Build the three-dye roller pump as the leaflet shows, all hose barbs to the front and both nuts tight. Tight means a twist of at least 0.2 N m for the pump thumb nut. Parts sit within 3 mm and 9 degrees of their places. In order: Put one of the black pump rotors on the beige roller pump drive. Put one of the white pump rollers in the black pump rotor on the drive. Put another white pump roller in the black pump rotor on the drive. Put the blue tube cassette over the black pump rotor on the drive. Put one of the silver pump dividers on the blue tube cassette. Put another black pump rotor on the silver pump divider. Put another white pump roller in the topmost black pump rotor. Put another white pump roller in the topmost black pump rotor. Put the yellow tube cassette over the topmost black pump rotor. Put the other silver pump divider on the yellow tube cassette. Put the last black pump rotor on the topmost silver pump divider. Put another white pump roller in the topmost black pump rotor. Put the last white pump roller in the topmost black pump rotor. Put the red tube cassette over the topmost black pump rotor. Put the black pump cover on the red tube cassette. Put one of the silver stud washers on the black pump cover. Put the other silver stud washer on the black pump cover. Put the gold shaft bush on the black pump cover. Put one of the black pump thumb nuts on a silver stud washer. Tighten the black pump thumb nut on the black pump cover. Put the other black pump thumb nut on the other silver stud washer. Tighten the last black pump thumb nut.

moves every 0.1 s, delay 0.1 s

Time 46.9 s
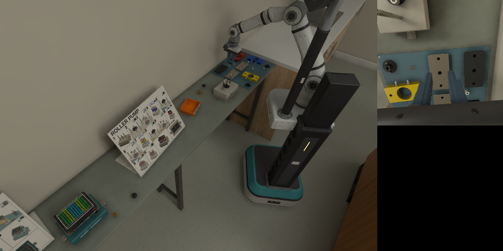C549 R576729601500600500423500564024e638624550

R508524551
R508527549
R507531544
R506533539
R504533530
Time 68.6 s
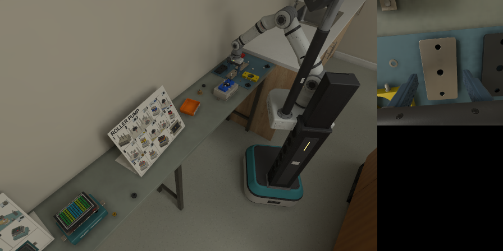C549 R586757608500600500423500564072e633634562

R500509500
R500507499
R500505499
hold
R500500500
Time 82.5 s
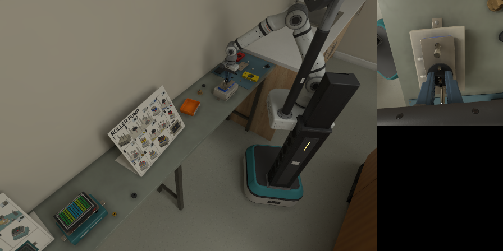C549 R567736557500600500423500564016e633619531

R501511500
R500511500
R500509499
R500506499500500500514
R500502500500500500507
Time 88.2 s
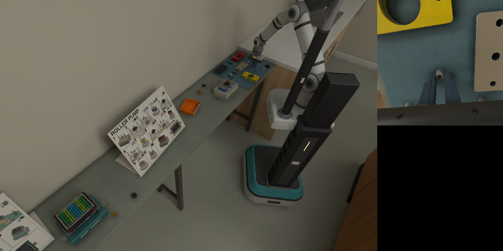C549 R629762627500600500423500564012e654631575

R491479490
R482471479
R474471470
R467472464
R466474461
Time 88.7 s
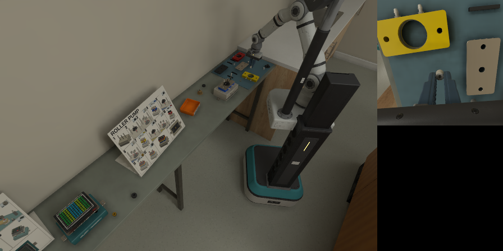C549 R621751618500600501423500564012e653625566

R465475460
R465475460
R464476460
R464477460
R463478459
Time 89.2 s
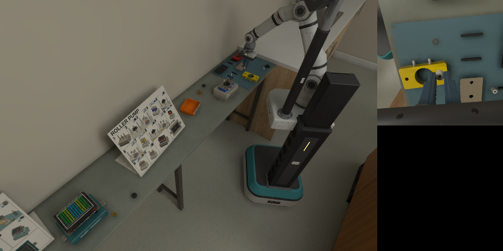C549 R603738597501600501423500564012e650617550

R463479459
R463479459
R464480459
R464482460
R466484462
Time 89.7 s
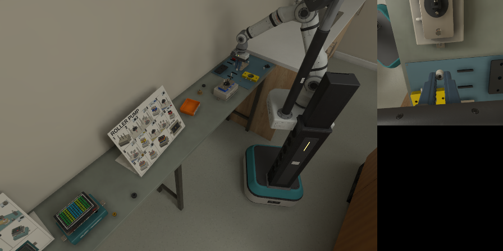C549 R584727577501600501423500564012e646614537

R470488467
R475492472
R482498479
R487502485
R493502493
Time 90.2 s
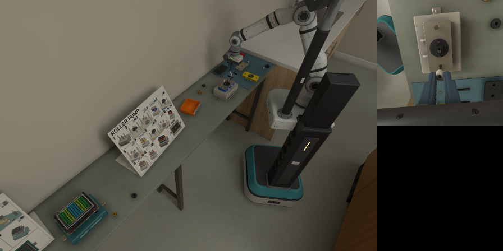C549 R571723562501600500423500564012e642615531

hold
R500500500
hold
R500501500
R501507500
R501514500
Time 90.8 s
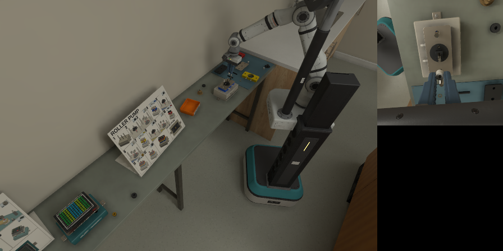C549 R570724561500600500423500564012e641615530

R500518500
R500518500
R500517500
R500517500
R500515500
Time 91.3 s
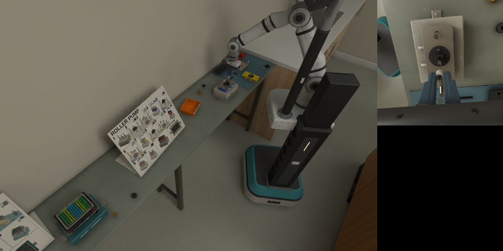C549 R570732561500600500423500564012e637617532

R500511500
R501508500
R500507500
R500507500
R500507500
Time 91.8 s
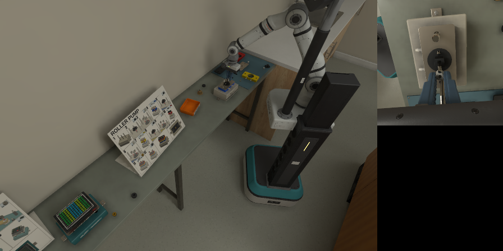C549 R570738561500600500423500564012e634619533

R500507500
R500506500
R500505500
R500504500
hold
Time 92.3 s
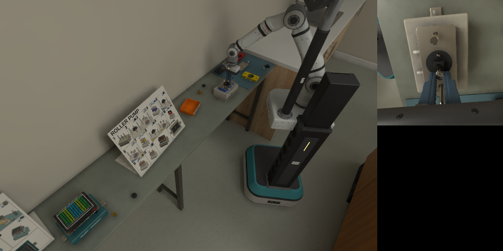C549 R570741561500600500423500564012e632621534

hold
hold
R501500500500500500515
R500500500500500500507
hold
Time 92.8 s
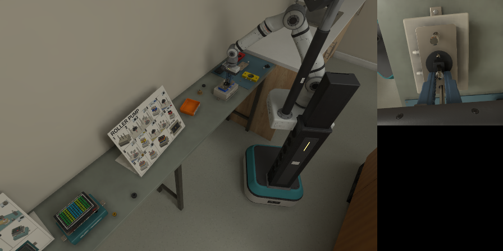C549 R570742561500600500423500564018e632621534

hold
hold
hold
R500487500
R501472501500500500505
R503458505
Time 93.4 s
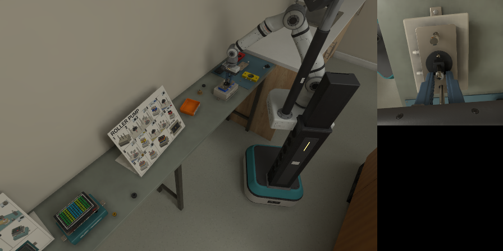C549 R570741561501600500423500564019e633620534

R507454511
R516465527
R525481541
R530496550
R530504551
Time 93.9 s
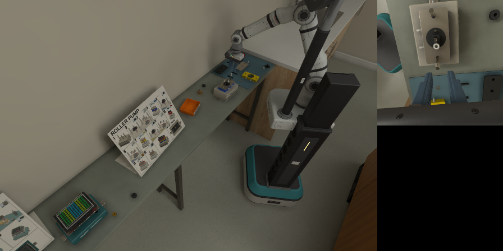C549 R576723571500600500423500564024e644614534

R530511550
R530514550
R530516550
R530517549
R529519548
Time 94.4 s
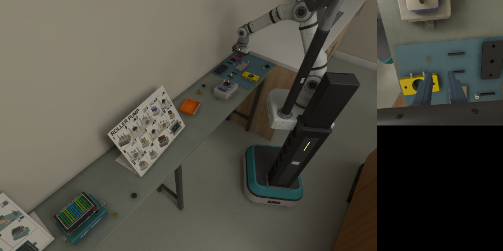C549 R591728596500600499423500564024e647616546

R529520548
R529521548
R529522548
R528524547
R528525546
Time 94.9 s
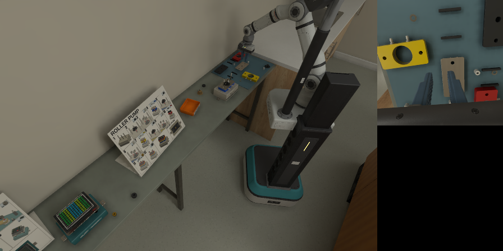C549 R606738621500600500423500564024e649624561

R527525544
R526524541
R522523535
R518521529
R512517520
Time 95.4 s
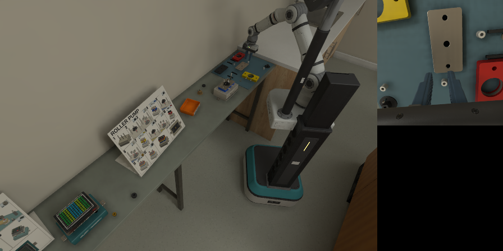C549 R620750642500600500423500564024e652635577

R508514513
R504508506
hold
hold
hold
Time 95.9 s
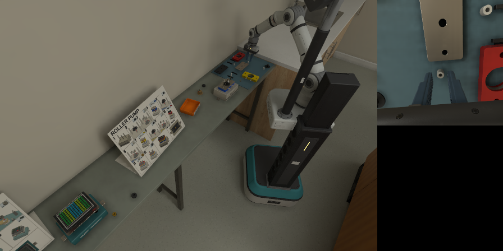C549 R623757649500600500423500564024e653640583

hold
R500506500
R500511500
R500513500
R500510501
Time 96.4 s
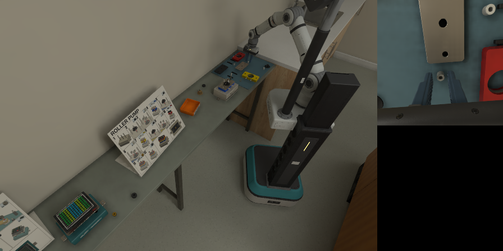C549 R623759649500600500423500564024e652641583

R500507500
R500504500
hold
hold
R500500500500500500476
hold
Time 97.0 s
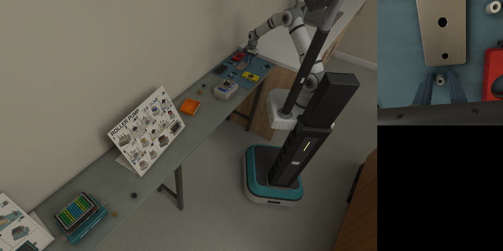C549 R623762649500600500423500564024e652643585

hold
hold
hold
hold
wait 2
R498488496
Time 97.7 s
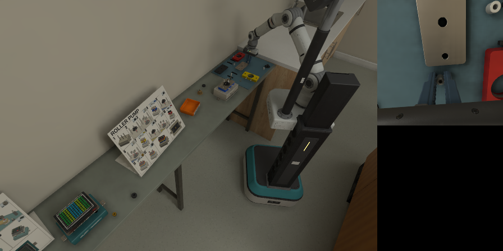C549 R623762649500600500423500564012e652643585

R494476491
R487468479
R480469468
R475472459
R472474455
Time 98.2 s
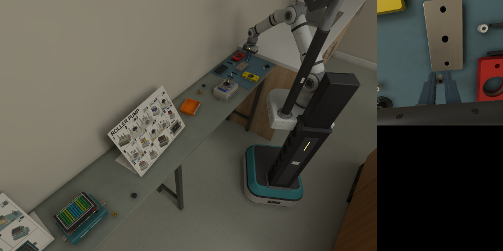C549 R618751641500600501423500564012e651635577

R472477454
R471478454
R471480453
R471481452
R471482452
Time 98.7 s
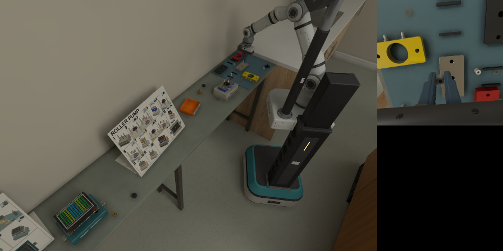C549 R604740618500600501423500564012e648624560

R470483453
R470484453
R470484452
R470485451
R470485451
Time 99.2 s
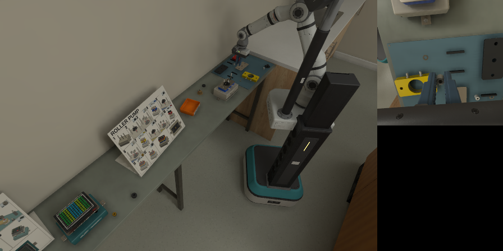C549 R589731594501600500423500564012e645618545

R470487451
R470488452
R470489453
R472491456
R476494461
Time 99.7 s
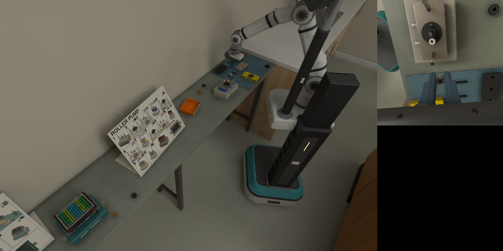C549 R573725569501600500423500564012e642615534

R480497467
R485501476
R490504483
R495503492
R498501497
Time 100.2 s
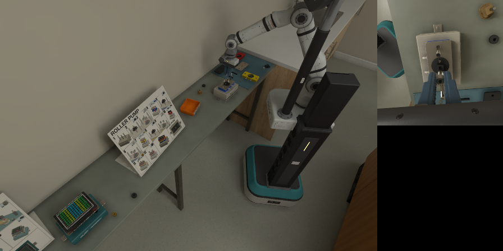C549 R564724554501600500423500564012e637616528

hold
R500500500
R500501500
R500507500
R500514500
R500518500
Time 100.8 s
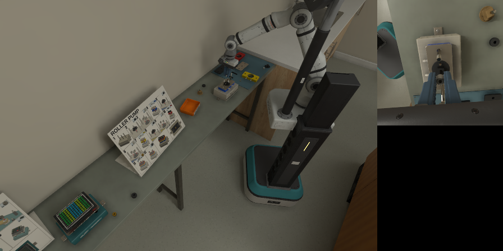C549 R563725553500600500423500564012e637617528

R500518500
R501517500500500501500
R500517500
R500514500
R500511500
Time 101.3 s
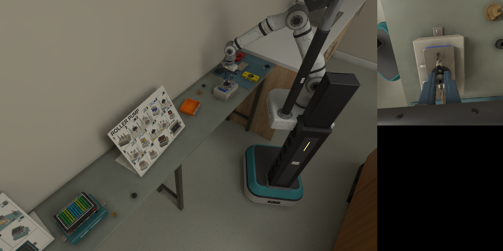C549 R563734553500600500423500564012e633619529

R501509500
R501508500
R500507500
R499507500
R500506500
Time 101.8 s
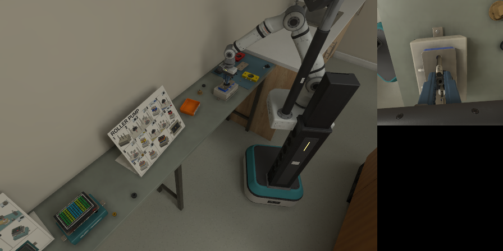C549 R564739554500600500423500564012e630621530

R500506500
R500505500
R500504500
hold
hold
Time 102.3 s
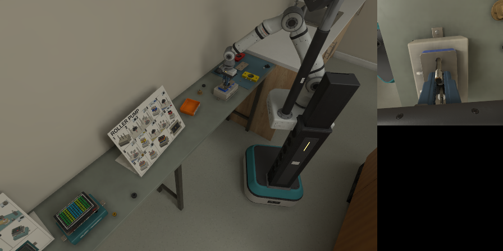C549 R563742554500600500423500564012e629622530

hold
R500500500500500500515
R500500500500500500507
hold
hold
hold
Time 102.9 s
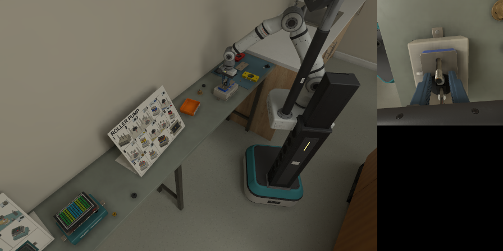C549 R563742554500600500423500564026e629622530

hold
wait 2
R500487500
R501473501500500500540
R505459504500503500540
R511456509500507500540
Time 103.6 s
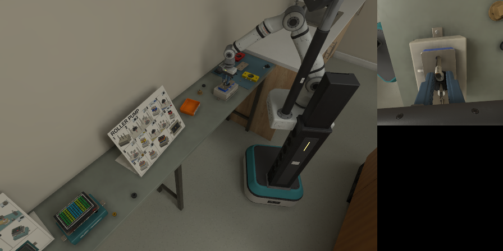C549 R563737554500600500423500564019e631620530

R524467521500515500540
R537484531500522499540
R544498537500529499534
R544505538500532500500
R544511538500535500500
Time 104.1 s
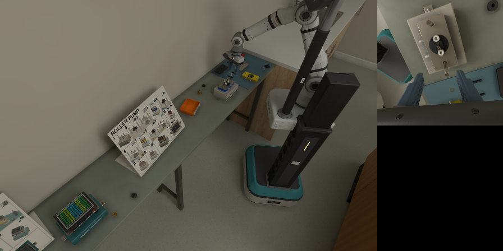C549 R577724565500600500446500584057e645613531

R544514537500537500500
R543518537500537499500
R543521536500537499500
R542525535501536500500
R540528533501534500500
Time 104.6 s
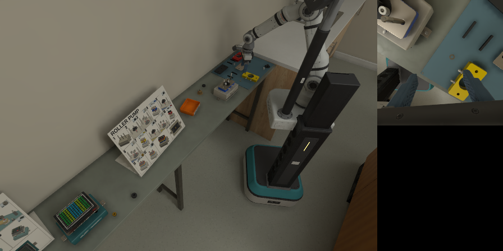C549 R599732583500600499507501600073e652612539

R536531530501530499500
R531534527500526499500
R524535521500520500500
R517532514501513500500
R509526507501506500500
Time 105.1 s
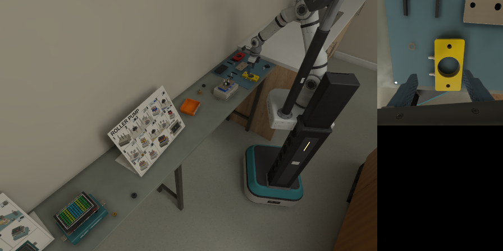C549 R616748598500600499554501584073e653617553

R504520503
R502512501
hold
hold
hold
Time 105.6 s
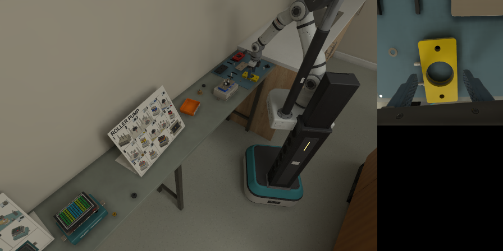C549 R619757600500600500559500581073e650622558

R500505500500501500500
R500510500
R500511500
R500509500
R500506500
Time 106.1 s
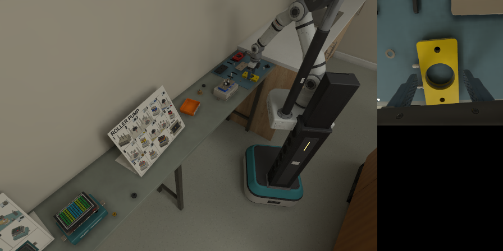C549 R619760600500600500560500580073e649623560

R500504500
R500502500
hold
hold
R500500500500500500473
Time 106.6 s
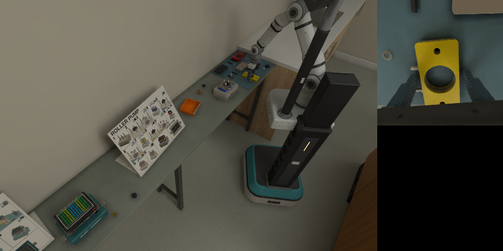C549 R619762600500600500560500580073e648624561

hold
hold
hold
hold
hold
hold
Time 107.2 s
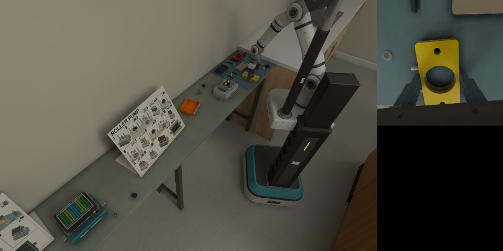C549 R619762600500600500560500580060e648624561

hold
R499487499500497500500
R496473497500493500500
R489460491500486500500
R482455485500480500500
R474455479500473500500
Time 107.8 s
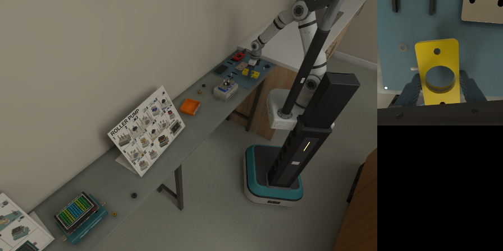C549 R616750598500600500548500588059e651620555

R468458474500468500500
R464463470500465500500
R462466469500463499500
R460470468499462499500
R459473467499462500500
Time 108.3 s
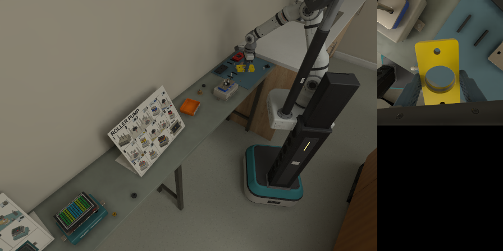C549 R599731584500600501491499600059e653612540

R458477466499463501500
R457479465500465501500
R457484465500469500500
R458489466500473500500
R464496470499480500500
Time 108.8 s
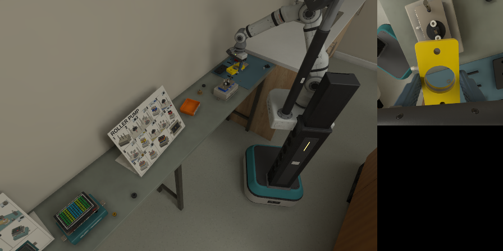C549 R578720566500600501435500576059e648612531

R471503475499487500500
R481509484499493500500
R489513491
R495509497500500501500
hold
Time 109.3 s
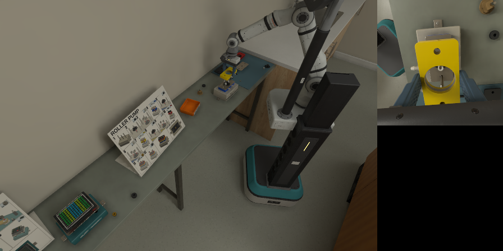C549 R566723557500600500423501564059e640615529

hold
R501499500
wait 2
R500501500
R500502500
R500503500
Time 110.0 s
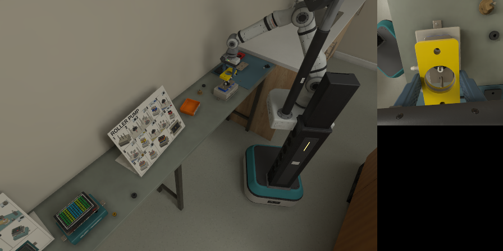C549 R566724557500600500423500564059e639616529

R500504500
R500505500
R500505500
R501504500
R501504500
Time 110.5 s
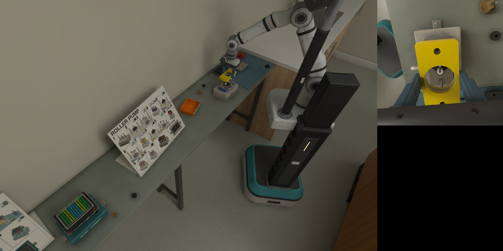C549 R566726557500600500423500564059e638616529

hold
hold
hold
R500507500
R500514500
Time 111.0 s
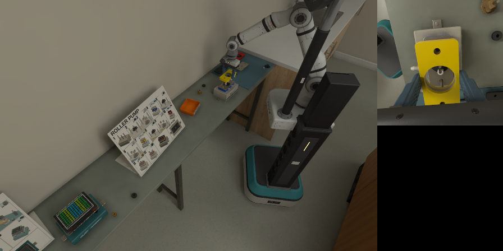C549 R566727557500600500423500564059e638617529

R500519500
R500518500
R500518500
R500518500
R500516500
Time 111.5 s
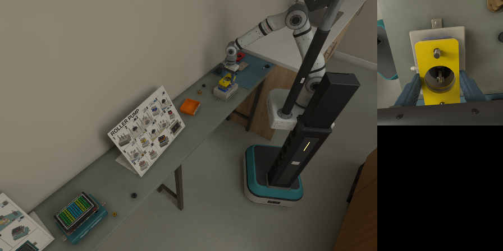C549 R566737557500600500423500564059e633619531

R501512500
R501509500
R500506500500500500515
R500503500500500500509
hold
